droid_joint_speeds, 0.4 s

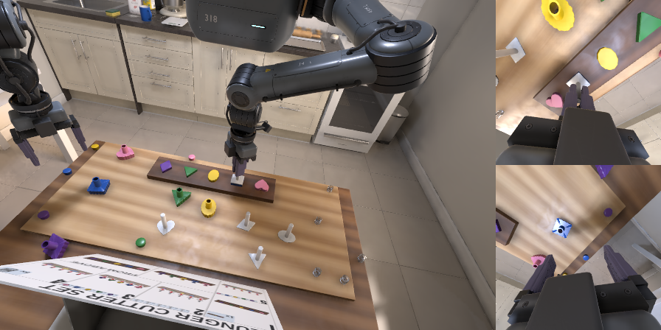R joints 102 61 -120 106 -69 0 84, 441 -370 157, 0 0 -100, 77 -64 0, 94. L joints 86 20 -117 120 -66 -17 134, 309 78 85, 0 0 -100, -80 -59 0, 10. Torso joints 619. Base. Camera 828 133 604, -73 -4 -69, -16 98 11

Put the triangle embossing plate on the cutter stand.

[0.00, 0.00, 0.00, 0.00, 0.00, 0.00, 0.00, 0.00, 0.00, 0.00, 0.00, 0.00, 0.00, 0.00, 0.00, 0.55, 0.000, 0.000, 0.000, 0.000]
